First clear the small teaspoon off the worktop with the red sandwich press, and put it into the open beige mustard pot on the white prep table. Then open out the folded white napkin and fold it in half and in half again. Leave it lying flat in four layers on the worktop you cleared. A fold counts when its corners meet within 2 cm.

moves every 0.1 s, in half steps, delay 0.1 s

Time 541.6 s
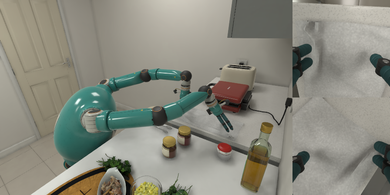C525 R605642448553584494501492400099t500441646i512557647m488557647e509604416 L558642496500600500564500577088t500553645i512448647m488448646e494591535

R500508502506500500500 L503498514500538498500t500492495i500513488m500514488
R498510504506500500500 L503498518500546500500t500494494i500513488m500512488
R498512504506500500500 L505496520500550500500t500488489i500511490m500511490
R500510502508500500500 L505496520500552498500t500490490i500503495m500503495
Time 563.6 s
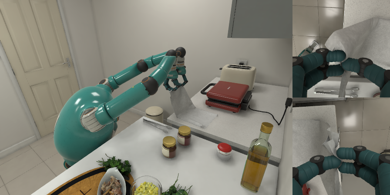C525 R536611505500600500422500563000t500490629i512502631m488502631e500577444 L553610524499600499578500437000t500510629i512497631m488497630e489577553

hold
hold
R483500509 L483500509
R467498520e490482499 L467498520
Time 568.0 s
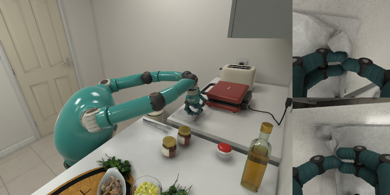C525 R568644476510599492423512562000t500490629i512502631m488502631e507593429 L585642494537588470568453444000t500510629i512498631m488497630e497599545

R513526491 L511524491498498498500
R510526493502500502500 L511522491
R508522494 L508518494500500498500
L504510496
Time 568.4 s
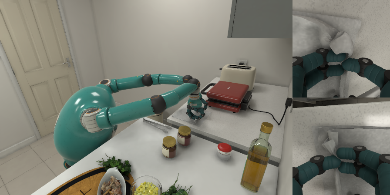C525 R571650474509599494423511562000t500490629i512502631m488503631e508596429 L587647492539587469568450446000t500510629i512498631m488497630e497603542

hold
hold
hold
R500500498t500506496i500496497m500495497 Lt500493496i500505497m500505497
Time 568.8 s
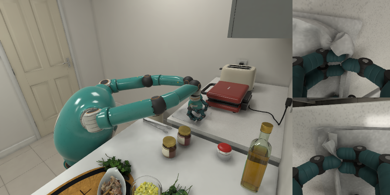C525 R571651473509599494422511562000t500490629i512502631m488503631e508597429 L588648492539587469567450446000t500510629i512498631m488497630e497604541

R502500498t500497499i500507499m500506499 L502498498t500503499i500494500m500494500
R502500498t500485501i500522501m500519501 L502496498t500515501i500481501m500480501
R502500498t500478502i500526501m500524501 L502496498t500522501i500476500m500476500
R504500496t500481502i500523501m500520501 L502498498i500480500m500480500
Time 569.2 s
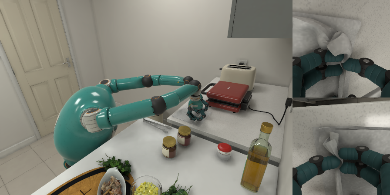C525 R571651473509599494422511562004t500487629i512508630m488508630e508597429 L588648492539587469568450446004t500513629i512492631m488492630e497604540

Rm500514500 L502498496i500485500m500486500
R502500498 Lt500504500i500492500
R502498498t500498500 L502498498m500496500
R502498498 L504498498
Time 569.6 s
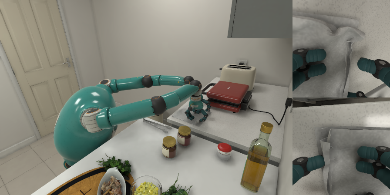C525 R572651472509599494422511562044t500468630i512530631m488529631e508597429 L588647491539587469567450446044t500532630i512471631m488471631e497604538

R502500498t500500499 Lt500500499
R502500498 L502498498
R504500498 L502496498
L502496498
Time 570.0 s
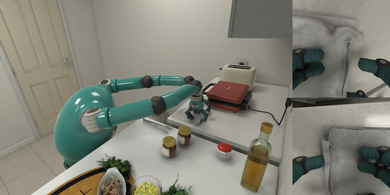C525 R573651472509599494422511562046t500468630i512531631m488530631e508597429 L589647491539587469567450446046t500532629i512469631m488469631e497604536

R502498498 L502498498
R502498498 L502498498
R502500498 L502498498
R502500498
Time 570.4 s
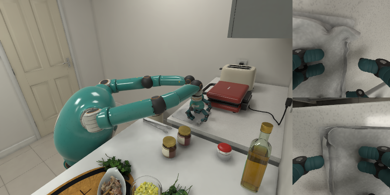C525 R573651472509599494423511562046t500468630i512531631m488530631e508597430 L590646490539587469567450446046t500532629i512469631m488469631e497603533

hold
hold
hold
R496500494t500499500i500501500m500502500 L498490504492488504500t500504505i500492508m500493508
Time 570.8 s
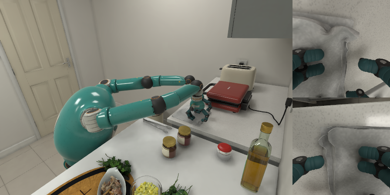C525 R573651471509599494422511562046t500468630i512531631m488530631e508597430 L590646490539587469567450446046t500532629i512469631m488469631e496603532

R495498488 L496478508486474507500t500508512i500492513m500492513
R493496482500502502500 L495470512479464509500t500511514i500494511
R491496479 L493466512475456511500i500495507m500494507
R497498480 L491474510473452513500i500496503
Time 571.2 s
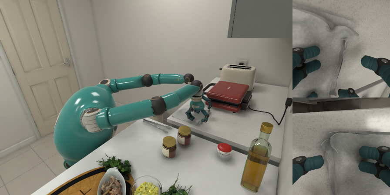C525 R572651469508599494423510563047t500467630i512532631m488532631e508597427 L589642492541585467577449463062t500540640i512461642m488461642e497601540

R501500484 L492484506473450515500i500497502
R505502486 L494490504473450515500
R509504488 L496494504473452513500
R509504490 L496496504473450513500
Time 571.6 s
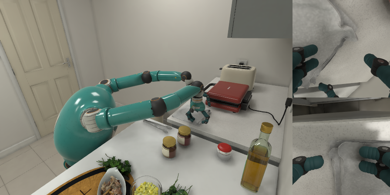C525 R572650465508600494423510563048t500467630i512532631m488532631e508597423 L587638493545583466589454505070t500544644i512457645m488457645e496598549

R508502492 L496498504471450512500
R509502490 L494496500471450512500
R507504490 L494498502473450513500e495484516
R509502488 L494498502473452513500
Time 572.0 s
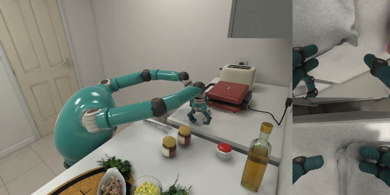C525 R574651463508600494423510563048t500467630i512532631m488532631e508597424 L587637494550580467582467547069t500544644i512457645m488457645e495597554

R509502488 L494500502473452515500
R509502490 L494502500473450515500
R509502490 L494502500473450513500
R509502490 L494504500473452513500
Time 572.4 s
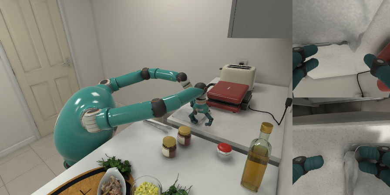C525 R576651461508600494423510563048t500467630i512532631m488532631e509598424 L585637494554579470561488579069t500544644i512457645m488457645e494594556

R506502492 L494506502475454513500
R506500494 L496506500479464509500
R506500494 L496504500486474507500
L498502500492486504500
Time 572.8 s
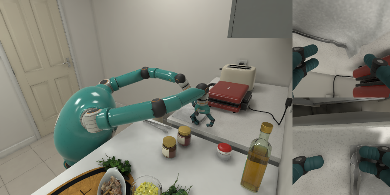C525 R578652459508600494423510563048t500467630i512532631m488532631e509599425 L584638494557578474532508594069t500544644i512457645m488457645e494593557

hold
hold
hold
R500502500t500499501i500501501m500501501
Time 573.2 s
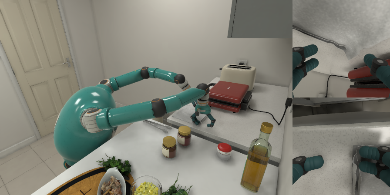C525 R578652459508600494423510563048t500467630i512532631m488532631e509599425 L584638494557578475526512596069t500544644i512457645m488457645e494592557

R500506500
R500508500t500499501
R500508500
R500508500
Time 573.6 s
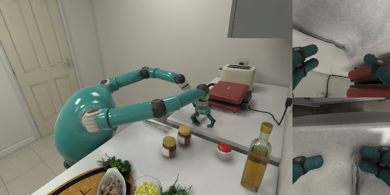C525 R578653459508600494423510563049t500466630i512533632m488533632e509599425 L584638494557578475526512596069t500544644i512457645m488457645e494593557

R500500500
hold
hold
hold
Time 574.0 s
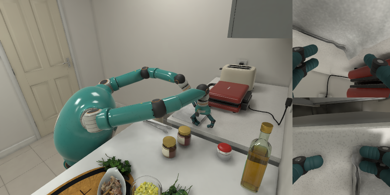C525 R578653459508600494423510563049t500466631i512533632m488533632e509599425 L584638494557578475526512596069t500544644i512457645m488457645e494593557

hold
hold
L502516492t500501501i500499501m500499501
Ri500501500 L507530482
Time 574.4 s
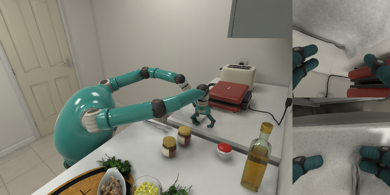C525 R578653459508600494423510563049t500466631i512533632m488533632e509599425 L584638494557578475526512596069t500544644i512457645m488457645e494593557

L511532483m500500501
L513526487
L517518491
L520510493
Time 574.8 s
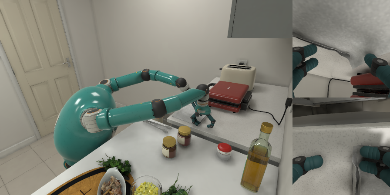C525 R578653459508600494423510563050t500466631i512533632m488533632e509599425 L586644491557578475526512596071t500545645i512456646m488456646e495596553

L522508493
Rm500501501 L520510493
L520508493
L518504493
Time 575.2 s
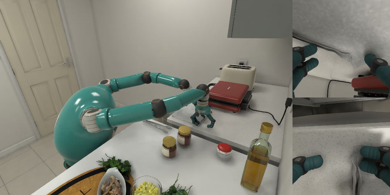C525 R578653459508600494423510563050t500466631i512533632m488533632e509599425 L591647489557578475526512596071t500545645i512456646m488457646e497600547

L519502491
L518502493
L518504493
L518504493
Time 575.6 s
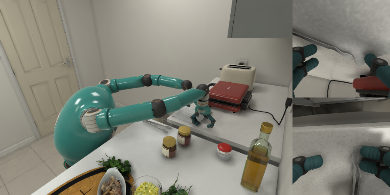C525 R578653459508600494423510563050t500466631i512533632m488533632e509599425 L595647487557578475526512596071t500545645i512456646m488457646e497603540

hold
hold
hold
Rm500501500 L502502500t500501500m500499500
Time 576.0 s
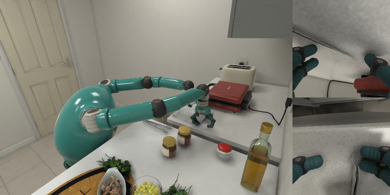C525 R578653459508600494423510563050t500466631i512533632m488533632e509599425 L597648487557578475526512596071t500545645i512456646m488457646e497604534

L502506500
L500510500
L500510500
L500500500t500500501m500500501
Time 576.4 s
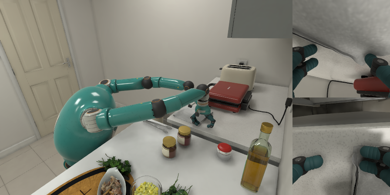C525 R578653459508600494423510563050t500466631i512533632m488533632e509599425 L597648487557578475526512596072t500545645i512456646m488456646e497605534

Lt500501501
hold
R500500500i500499500
hold
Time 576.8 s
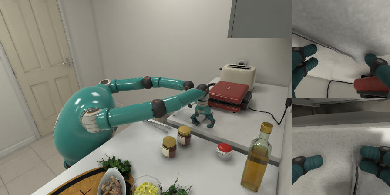C525 R578653459508600494423510563050t500466631i512533632m488533632e509599425 L597648487557578475526511596072t500545646i512456646m488456647e497605534

hold
R500484500t500497505i500508510m500509511 L498486502
R500468502t500492512i500507512m500510515 L496470504
R496462508t500491512m500506511 L492460508502500500500
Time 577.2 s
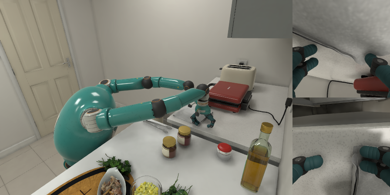C525 R578652459508600494423510563052t500465632i512534634m488535634e509599425 L597647487557578475526512596073t500546646i512456646m488456647e497604535

R487464513i500504505m500502504 L485464513506504502500
R478464527502500502500 L475468525512508507500
R468462540i500502502 L464468534518512509500
R461460552502500502500 L458468540519516511500
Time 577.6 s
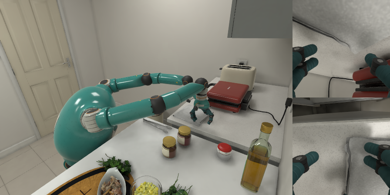C525 R575643462507600494423509563069t500456644i512543644m488543645e508594426 L593640490555581477528508596073t500546646i512456646m488456647e496598539

R459460552502500504500 L455468544521516513500
R459462552 L456468542521514513500
R461464548502498502500 L458472538519514511500
R470468540502498502500 L466476532516512509500
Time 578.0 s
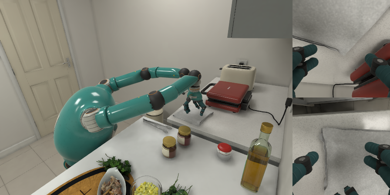C525 R567635473505600495423507563069t500456644i512543646m488543645e507589429 L584632499545588485539496592073t500546646i512456646m488456647e495591548

R476478529502500502500 L475482525512510509500
R487488515 L487490513
hold
L500502500502500500500
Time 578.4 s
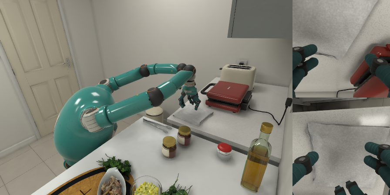C525 R561630480505600496422506563069t500456644i512543646m488543645e506586431 L578628505540591489546490588073t500546646i512456646m488456647e493587551

hold
R500502498500500502500t500499501 L502502496i500499501m500499500
R504508492504500504500 L517506487498496494500
R509514482506500506500 L533512476497490488500i500499500
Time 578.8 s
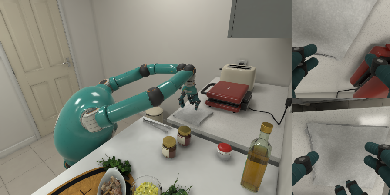C525 R561630480504600496422505563070t500456644i512543646m488543645e506586431 L578629504540591490546489588073t500546646i512456647m488456647e493587551

R514520473508500508500 L546518467495486484500
R514524471509500511500 L554522461493486482500
R514526469509500513500 L556522459493484480500
R514526469509500513500 L556522459495484478500
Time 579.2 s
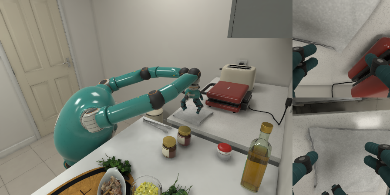C525 R563634475498600502422497563070t500455645i512543646m488543645e507590429 L587632498550586491537488592073t500546646i512455647m488455647e495591542

R509528474508500508500 L546526465497488482500
R507528482504500506500 L534530474497492488500
R505530490 L521532485
R504530496500500500500 L510534493
